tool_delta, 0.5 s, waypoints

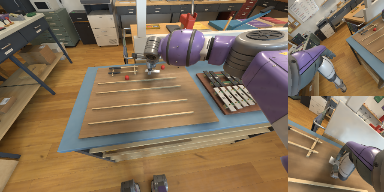R 36 382 496, 1 100 1, 12 -1 99, 10, tips 18 29 107, 18 63 108, 7 44 64, -10 42 57. L -475 148 115, 0 100 0, 14 0 -99, 96, tips 15 12 123, 21 -106 124, 4 -106 125, -13 -107 122. Base. Head -8 52. Camera 411, 0 79 62, 100 0 0

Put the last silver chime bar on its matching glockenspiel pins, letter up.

R500500500500500500490t500507497i501492497m500501499r500501499 L500500500500500500482i495500500m501553475r501551484 B500500500
